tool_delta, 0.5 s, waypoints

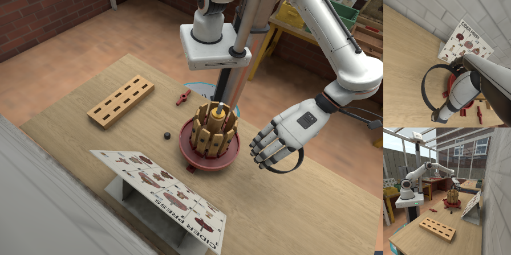R 349 587 308, 2 99 14, -80 9 -59, 136, tips 22 -21 171, 30 159 171, 6 157 174, -18 153 171, -40 149 144. Base. Camera 783, 7 84 54, 100 -8 0

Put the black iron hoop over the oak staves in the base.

R437551405504489493500t497507501i499487504m501492502r500500500l500500500 B500500500
